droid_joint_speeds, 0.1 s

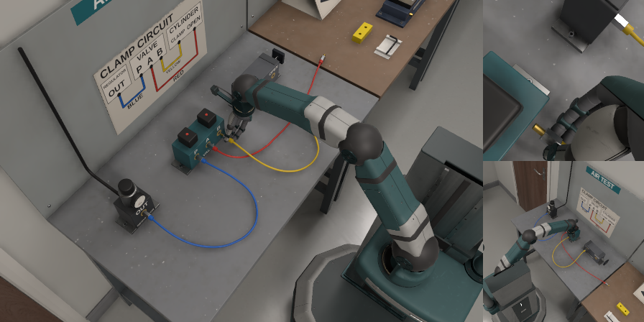R joints 93 36 71 66 87, 67 -621 54, 60 -9 -80, -80 -7 -59, 10, tips 15 34 125, 21 60 126, 4 58 125. Torso joints 482. Base. Camera 683 -57 1238, -41 -34 -85, -63 77 -1

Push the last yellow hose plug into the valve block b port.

[0.00, 0.03, -0.06, -0.03, 0.00, 1.00, 0.000, 0.000, 0.000, 0.000, 0.000, 0.000, 0.000, 0.000, 0.000, 0.000, 0.000, 0.000, 0.00]
